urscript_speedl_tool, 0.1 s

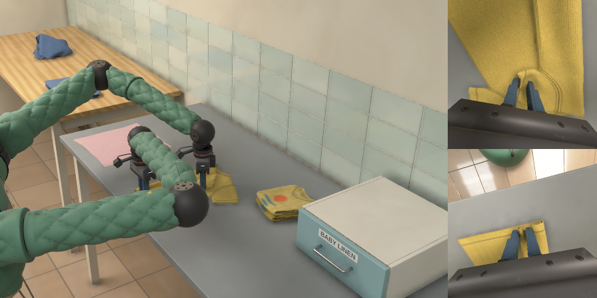R -272 1004 1648, 0 100 0, -55 0 83, 16. L -67 1004 1704, 0 100 0, -3 0 100, 18. Base. Camera 1020, 0 45 89, 100 -1 0

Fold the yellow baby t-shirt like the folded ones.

speedl(in_tool([0.000, 0.000, 0.000, 0.00, 0.00, 0.00]), a=5) # right
rq_move(227) # right
speedl(in_tool([0.001, 0.012, 0.004, 0.00, 0.00, 0.00]), a=5) # left
rq_move(224) # left
set_base([0.000, 0.000, 0.00])
